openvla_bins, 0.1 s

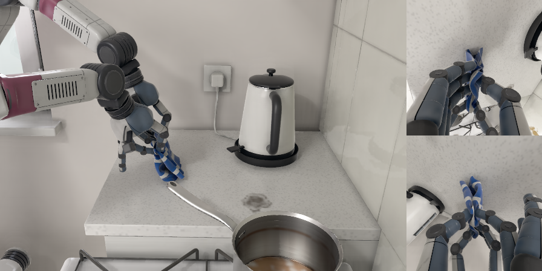R -118 31 928, 36 59 73, -92 36 16, 3, tips 0 -13 144, 23 86 141, 0 8 145, -23 86 141. L -117 0 995, 36 85 37, 93 -35 -10, 1, tips 0 9 143, 23 -6 145, 0 -10 146, -23 -6 145. Camera 1416, 0 -91 -41

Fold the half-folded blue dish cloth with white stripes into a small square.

122 131 130 128 127 128 0 128 128 128 128 128 128 128 128 128 128 128 128 122 131 129 128 128 129 1 128 128 128 128 128 128 128 128 128 128 128 128
